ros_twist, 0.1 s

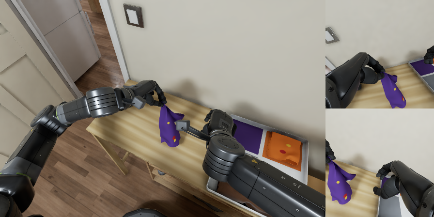R 492 -88 1104, 23 32 -92, 97 -10 21, 29, tips 15 25 124, 23 69 125, 6 69 125, -10 40 66, -21 39 60. L 504 82 1122, 28 -40 -87, -96 -13 -25, 0, tips 15 -41 125, 24 -52 126, 7 -49 126, -10 -43 56, -22 -41 51. Base. Camera 182 -123 1613, 50 31 -81, 47 -88 -5

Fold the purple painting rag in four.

right_twist: {linear: {x: -0.010, y: -0.016, z: -0.012}, angular: {x: 0.38, y: 0.06, z: -0.16}}
right_gripper: {position: 0.029}
right_thumb: {thumb_x: 0.000, thumb_y: 0.000, thumb_z: 0.000}
right_index: {index_x: 0.000, index_y: 0.000, index_z: 0.000}
right_middle: {middle_x: 0.000, middle_y: 0.000, middle_z: 0.000}
right_ring: {ring_x: 0.000, ring_y: 0.000, ring_z: 0.000}
right_little: {little_x: 0.000, little_y: 0.000, little_z: 0.000}
left_twist: {linear: {x: 0.016, y: -0.015, z: 0.035}, angular: {x: 0.00, y: -0.03, z: 0.43}}
left_gripper: {position: 0.000}
left_thumb: {thumb_x: 0.000, thumb_y: 0.000, thumb_z: 0.000}
left_index: {index_x: 0.000, index_y: 0.000, index_z: 0.000}
left_middle: {middle_x: 0.000, middle_y: 0.000, middle_z: 0.000}
left_ring: {ring_x: 0.000, ring_y: 0.000, ring_z: 0.000}
left_little: {little_x: 0.000, little_y: 0.000, little_z: 0.000}
cmd_vel: {linear: {x: 0.000, y: 0.000}, angular: {z: 0.00}}
